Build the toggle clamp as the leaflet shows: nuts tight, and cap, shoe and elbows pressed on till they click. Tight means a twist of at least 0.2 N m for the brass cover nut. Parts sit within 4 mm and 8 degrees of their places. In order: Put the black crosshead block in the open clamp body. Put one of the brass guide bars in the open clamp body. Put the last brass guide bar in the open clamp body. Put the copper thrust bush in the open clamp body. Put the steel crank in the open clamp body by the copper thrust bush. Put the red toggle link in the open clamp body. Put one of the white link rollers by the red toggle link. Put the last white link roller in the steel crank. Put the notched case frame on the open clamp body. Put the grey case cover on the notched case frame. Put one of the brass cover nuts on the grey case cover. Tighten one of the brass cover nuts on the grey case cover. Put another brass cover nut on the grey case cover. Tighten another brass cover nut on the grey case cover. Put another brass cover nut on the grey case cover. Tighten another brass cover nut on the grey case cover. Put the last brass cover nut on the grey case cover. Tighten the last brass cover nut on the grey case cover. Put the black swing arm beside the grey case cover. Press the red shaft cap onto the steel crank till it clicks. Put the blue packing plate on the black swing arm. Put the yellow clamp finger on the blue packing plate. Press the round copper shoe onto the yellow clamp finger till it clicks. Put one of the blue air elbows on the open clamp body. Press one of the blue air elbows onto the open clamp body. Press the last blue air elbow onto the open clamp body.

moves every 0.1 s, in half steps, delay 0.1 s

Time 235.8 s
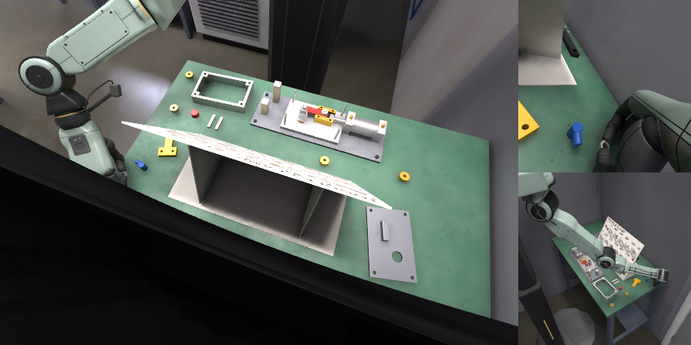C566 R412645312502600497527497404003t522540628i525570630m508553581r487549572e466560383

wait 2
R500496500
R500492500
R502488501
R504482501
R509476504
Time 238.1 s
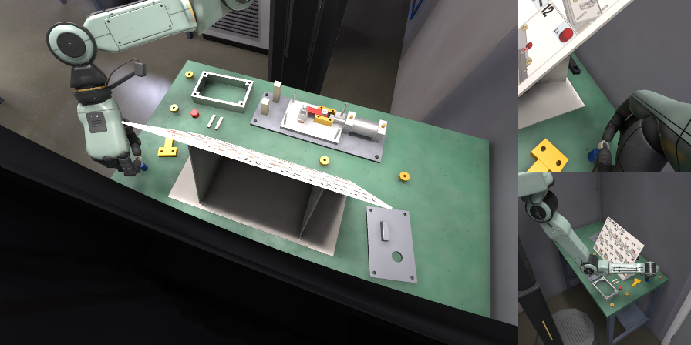C566 R425635319501600497513497401003t522540628i525570630m508553580r487550571e487576398

B453500500
B448500500
B446500500
B446500500
B450500500
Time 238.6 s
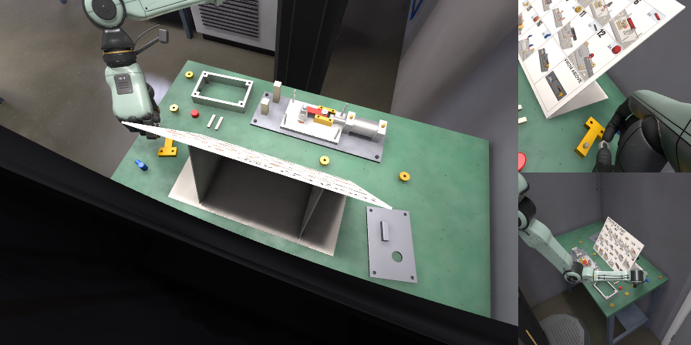C566 R434635345501600497513497401003t522540628i525570630m508553580r487550571e496576422

B457500500
B466500500
B477500500
B489500500
hold
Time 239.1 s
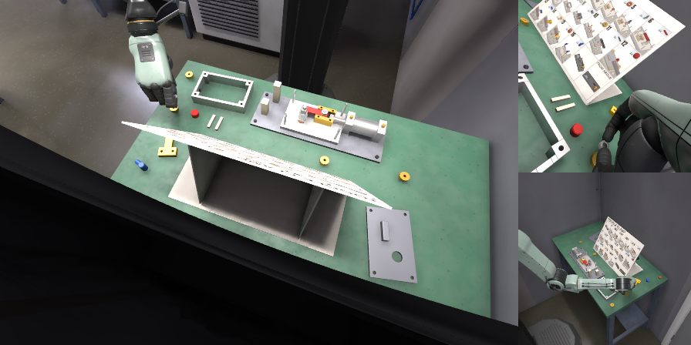C566 R441634366501600497513496401003t522540628i525570630m508553580r487550571e503576443

hold
hold
hold
R500498503
hold
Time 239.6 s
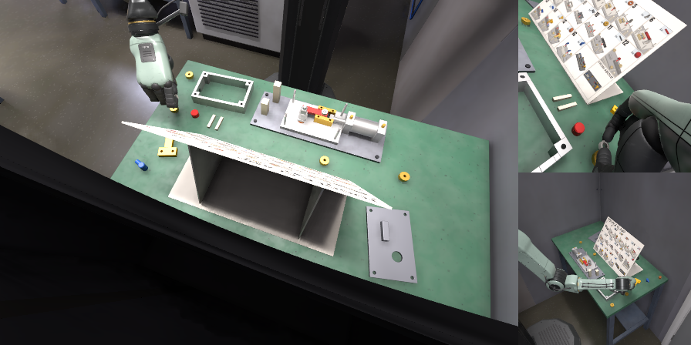C566 R441635366501600497513497401003t522540628i525570630m508553580r487550571e503576443

hold
R510498497500504500500
R525492496500510500500
R544484495500518500500
R557478490500524500500
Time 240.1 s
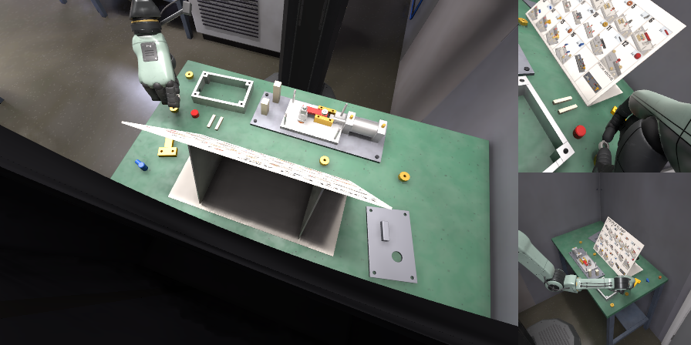C566 R443634365501600497511497401003t522540628i525570630m508553580r487550571e506577444

R568476489500528500500
R574474485500530500500
R574474485500532500500
R573476489500532500500
R572478491500530500500
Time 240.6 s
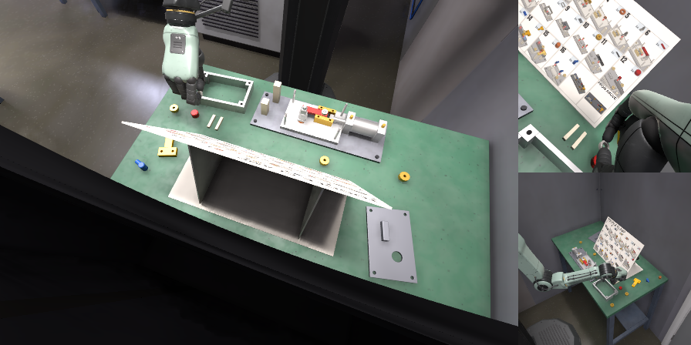C566 R462627362500600497482497402003t522540628i525570630m508553580r487550571e524584452

R570480493502532501500
R568488493504534501500
R566494495504534501500
R564494498503534502500
R564494501505534504500
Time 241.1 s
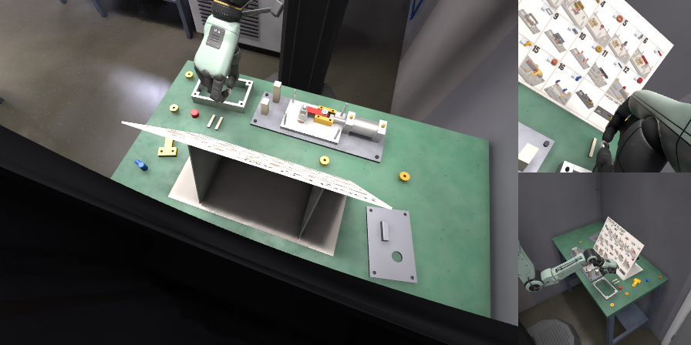C566 R482623360498600500452499412003t522540628i525570630m508553580r487550571e537586459

R564494501505534504500
R563496499505534504500
R563496499506534502500
R561496498506532502500
R562500497506532502500
